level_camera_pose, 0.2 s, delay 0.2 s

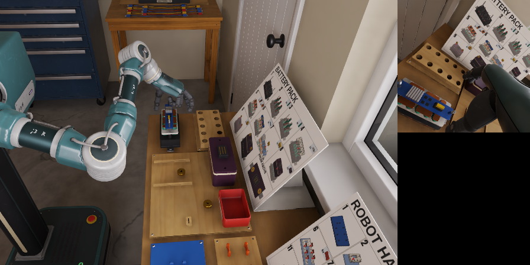R -74 605 828, -1 100 0, 100 1 8, 95, tips 15 -7 124, 23 103 125, 6 104 126, -10 40 66, -21 39 59. Camera 758, 2 65 76, 100 -2 0
R482651457499600500600501508095t500500500i500500500m500500500r500500500l500500500

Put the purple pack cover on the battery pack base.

R491652450499600500600501508087t500506501i500495500m500496500r500501500l499500500
